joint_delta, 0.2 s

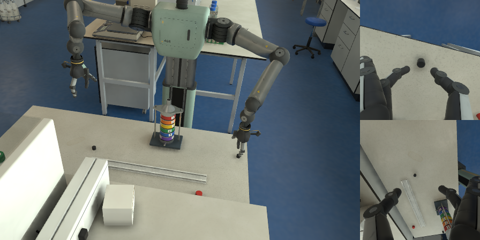R joints 126 65 -128 104 -82 13 -45, 483 -427 340, 0 -1 -100, -98 18 0, 80, tips 0 -50 145, 23 101 131, 0 48 147, -23 103 129. L joints 79 66 -122 97 -49 -9 -51, 407 433 52, -1 0 -100, 98 18 -1, 44, tips 0 32 145, 23 -99 132, 0 -29 147, -23 -99 132. Torso joints 883. Base. Camera 1762 244 1162, -81 -10 -58, -17 98 7

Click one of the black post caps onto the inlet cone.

R499499500499500500500500t500500500i500502498m500500500r500500500 L469476499460531508490498t500498500i500497497m500502500r500496497 B500500500
